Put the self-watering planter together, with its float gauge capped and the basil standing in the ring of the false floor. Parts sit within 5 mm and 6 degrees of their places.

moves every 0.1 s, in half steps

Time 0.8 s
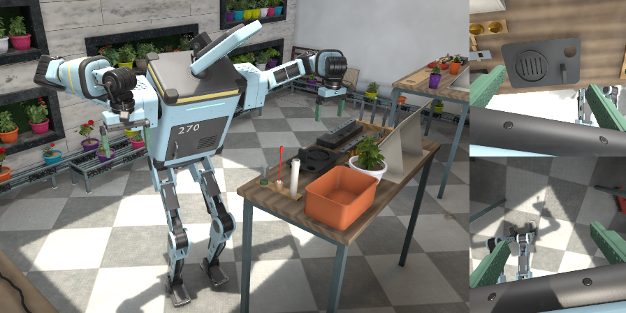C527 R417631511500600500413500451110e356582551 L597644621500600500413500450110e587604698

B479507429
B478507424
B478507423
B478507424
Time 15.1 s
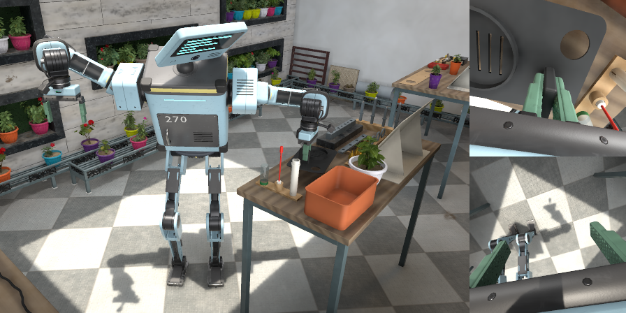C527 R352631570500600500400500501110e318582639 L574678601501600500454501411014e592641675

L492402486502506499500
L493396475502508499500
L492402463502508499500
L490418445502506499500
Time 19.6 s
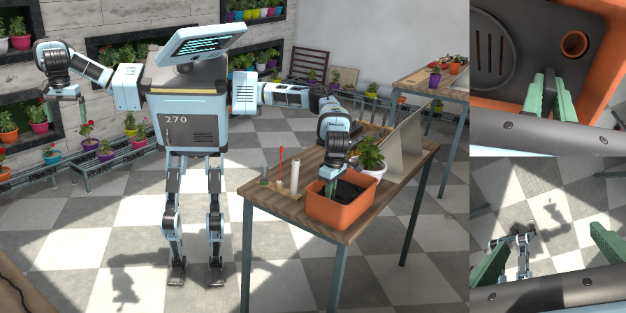C527 R352631570500600500400500501110e318582639 L586688539501600500434501425014e586621616

L498524501
L498520501500502500514
L500512500
hold
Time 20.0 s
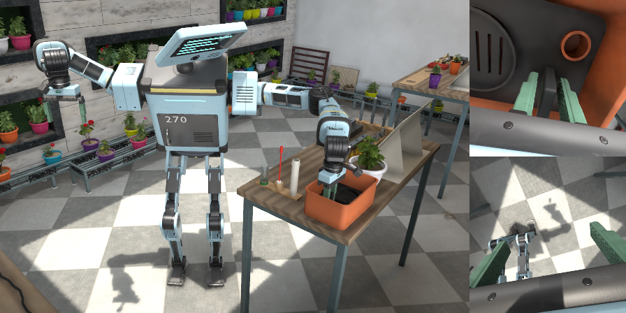C527 R352631570500600500400500501110e318582639 L586692539501600500433500426028e586622615

hold
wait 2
L500476500
L500452500
L500438500
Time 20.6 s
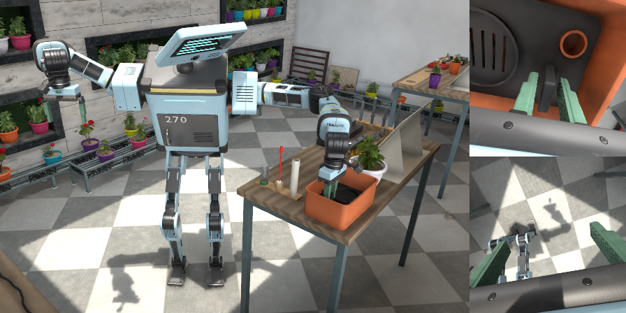C527 R352631570500600500400500501110e318582639 L586686539501600500433500426028e586621616

L498434504501498502500
L482434519501496502500
L464438538500494500500
L451444554500494500500
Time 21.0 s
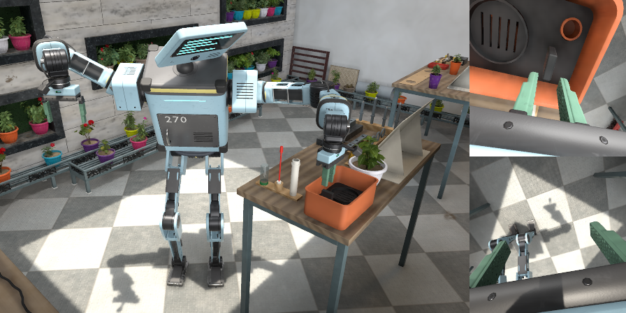C527 R352631570500600500400500501110e318582639 L582672543500600500435500424028e588617620

L444450562500492500516
L439456565500492500500
L438460567501494502500
L438460564501494502500
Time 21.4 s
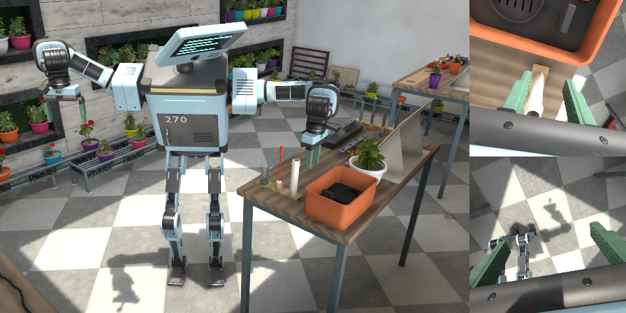C527 R352631570500600500400500501110e318582639 L569662557501600499439500421044e592617631

L444462559501494502500
L455472546501494502500
L469482532
L484492515
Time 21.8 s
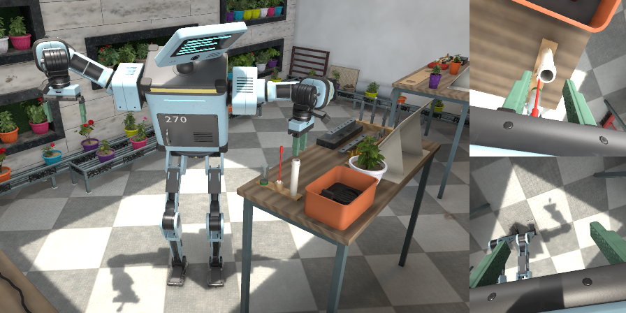C527 R352631570500600500400500501110e318582639 L560656568501600499442500419044e593617635

hold
hold
L500500500
L500504500
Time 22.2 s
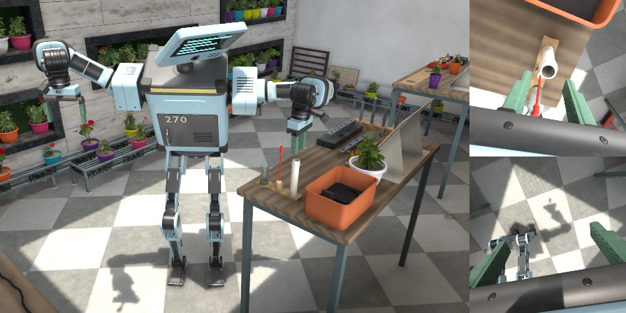C527 R352631570500600500400500501110e318582639 L559656568500600500442500418044e593617635

L499526498
L499548498500498500500
L499552498
L500544500
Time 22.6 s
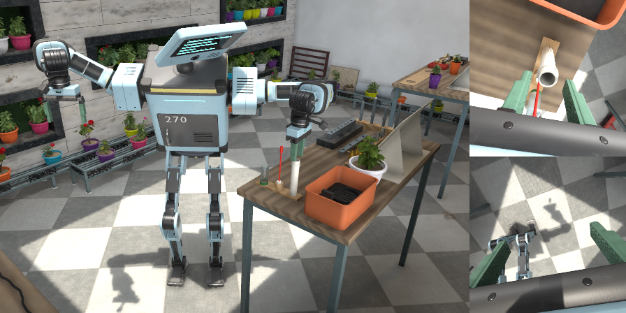C527 R352631570500600500400500501110e318582639 L559664568500600500443500418044e593619636

L500524500
hold
hold
L500500500500500500460
